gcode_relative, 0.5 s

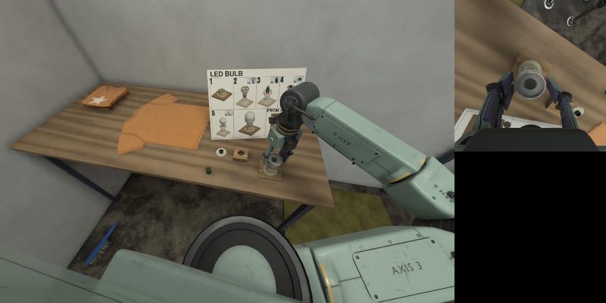R 597 -78 85, 0 0 -100, -52 86 0, 63. Base. Camera 230 18 542, 61 14 -78, 23 -97 0

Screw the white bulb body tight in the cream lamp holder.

G91 G1 X-0.1 Y-0.1 Z0.3 A0.0 B0.0 C57.3 S62.6
